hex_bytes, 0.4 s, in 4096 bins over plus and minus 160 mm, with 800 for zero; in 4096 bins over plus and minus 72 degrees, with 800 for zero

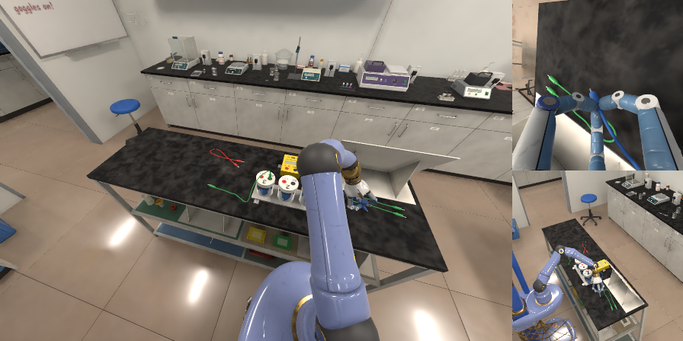R 464 653 397, 49 83 -27, -69 56 46, 6, tips 0 -10 131, 10 5 132, -11 5 132. Base. Head 15 47. Camera 705, 0 73 68, 100 0 0

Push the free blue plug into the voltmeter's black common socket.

89C7A53EA7B57EF9ECFFF8008008007EC80D7FE800800800800800800800800
